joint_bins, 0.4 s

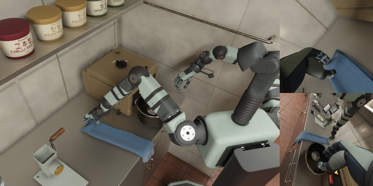R joints 111 18 91 95 50 -30 -93, 413 90 275, -2 10 -99, -17 98 10, 28, tips 13 19 105, 17 60 105, 3 59 106, -10 60 102. L joints 125 26 -42 99 -13 12 15, 418 587 66, 0 0 -100, -62 -78 1, 33, tips 13 -17 104, 18 -62 105, 4 -62 105, -11 -62 102. Torso joints 773. Camera -389 519 1086, 69 -17 -71, -19 -98 5

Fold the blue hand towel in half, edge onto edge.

128 129 128 129 128 128 128 89 128 128 128 128 128 128 128 128 128 128 128 128 114 135 137 106 137 118 142 104 128 128 128 128 128 128 128 128 128 128 128 128 128
